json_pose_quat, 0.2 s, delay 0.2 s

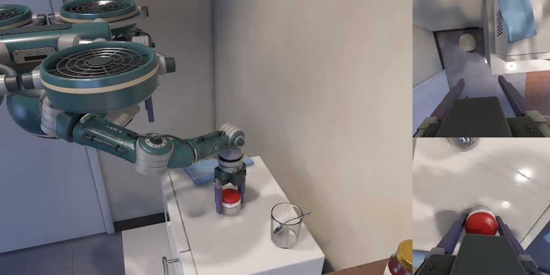R 415 -255 23, 0 0 -100, -94 -34 0, 66. L 240 98 170, 0 0 -100, 0 -100 0, 80. Camera 171 -1022 761, 19 82 -53, 97 -25 -3
{"right": {"position": [0.415, -0.255, 0.023], "rotation": [0.002, 0.820, -0.573, 0.000], "gripper": 0.066}, "left": {"position": [0.240, 0.098, 0.170], "rotation": [0.000, -1.000, 0.000, 0.000], "gripper": 0.080}}

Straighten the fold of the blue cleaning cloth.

{"right": {"position": [0.415, -0.255, 0.025], "gripper": 0.080}}
